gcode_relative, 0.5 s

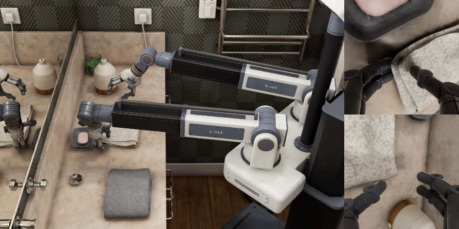R 741 284 114, 43 41 -80, 54 59 60, 46, tips 0 -32 145, 12 31 147, -12 31 147. L 620 458 32, 14 -39 -91, 31 -86 41, 24, tips 0 21 145, 12 -20 147, -12 -20 147. Camera -540 1280 1308, 53 -56 -63, -72 -70 1

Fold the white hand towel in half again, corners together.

T1 G91 G1 X0.0 Y0.0 Z0.0 A0.0 B0.0 C0.0 S45.8
T2 G91 G1 X4.2 Y-10.4 Z1.6 A12.0 B4.3 C0.5 S23.9
